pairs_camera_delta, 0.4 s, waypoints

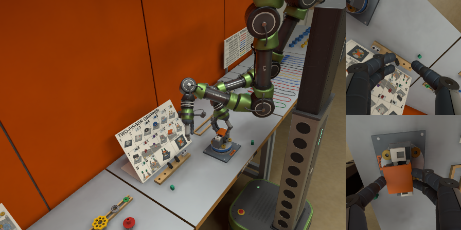R 271 87 1508, 9 82 57, -77 -30 56, 42, tips 0 -38 145, 12 21 146, -12 22 146. L 78 95 1285, 10 82 56, -16 57 -81, 27, tips 0 23 146, 12 -21 147, -12 -22 146. Base. Camera 1883, -10 -82 -56

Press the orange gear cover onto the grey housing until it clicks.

R: position x=-5 y=+7 z=+11 rotation rx=-0.3 ry=+1.1 rz=+1.0 grip=-15 thumb thumb_x=+0 thumb_y=+10 thumb_z=-2 index index_x=+0 index_y=-8 index_z=-2 middle middle_x=+0 middle_y=-6 middle_z=-2 | L: position x=+0 y=+0 z=+0 grip=-1 thumb thumb_x=+0 thumb_y=+0 thumb_z=+0 index index_x=+0 index_y=+1 index_z=+0 middle middle_x=+0 middle_y=+0 middle_z=+0 | base forward=+0 left=+0 turn_left=+0.0
